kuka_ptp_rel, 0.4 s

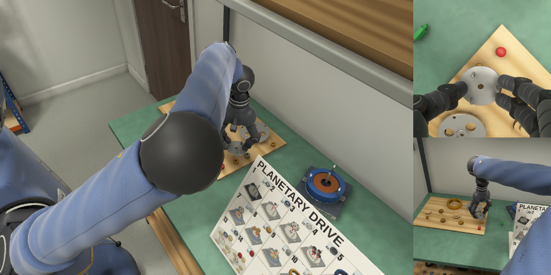R joints 143 27 -129 105 -68 41 28, 722 -163 89, 0 1 -100, -67 75 0, 41, tips 0 -32 176, 15 32 178, -15 31 178. Torso joints 340. Base. Camera 293 -747 844, 34 62 -71, 87 -49 -2

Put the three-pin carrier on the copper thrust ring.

PTP_REL {A1 0.93, A2 0.42, A3 -5.50, A4 -6.70, A5 -1.96, A6 2.18, A7 -12.72}
GRIP(26.5)
